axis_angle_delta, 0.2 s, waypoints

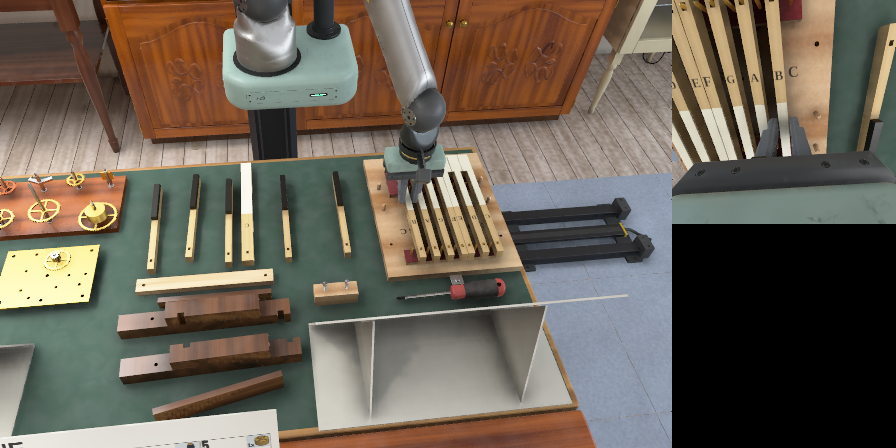R 482 266 51, 0 0 -100, 0 -100 0, 16. Base. Camera 1243 6 891, -64 9 -76, 12 99 2

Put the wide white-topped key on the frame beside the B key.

position: 0.0 0.0 0.2; gripper: 2.7
base: 0.0 0.0 0.0
